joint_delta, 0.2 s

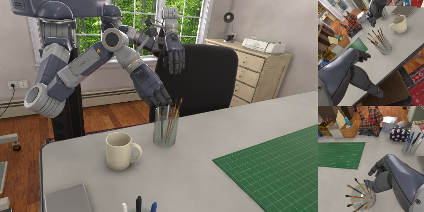R joints 60 59 -51 104 40 -87 85, 569 -320 209, 46 49 -74, 60 -79 -15, 5, tips 15 32 124, 16 61 125, 6 44 75, -10 40 66, -21 39 60. L joints 10 76 -49 86 66 -90 6, 498 -52 235, -1 -3 -100, -55 84 -2, 96, tips 15 12 123, 21 -106 124, 4 -106 125, -13 -107 122, -28 -104 102. Torso joints 529. Camera 696 -901 478, -23 87 -45, 95 30 9

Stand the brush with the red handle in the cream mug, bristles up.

R499498498500497502500499t500500500i499500500m500500500r500500499l501500500
